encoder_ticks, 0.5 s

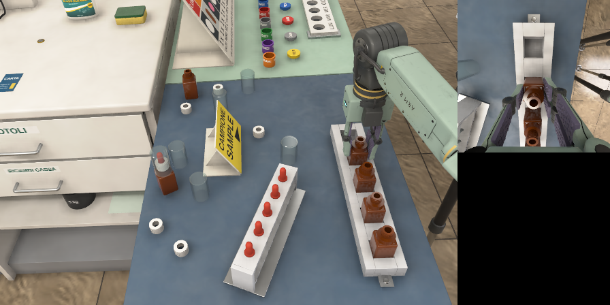R joints -77 101 59 145 58 98 17, 466 3 62, 0 0 -100, -100 1 0, 35. Torso joints 617. Base. Camera 697 639 715, 5 -70 -71, -100 1 -8
1173,3197,2720,3699,2712,3158,2246,35,617,0,0,2048

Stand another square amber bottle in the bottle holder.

1171,3195,2723,3703,2716,3157,2245,52,617,0,0,2048
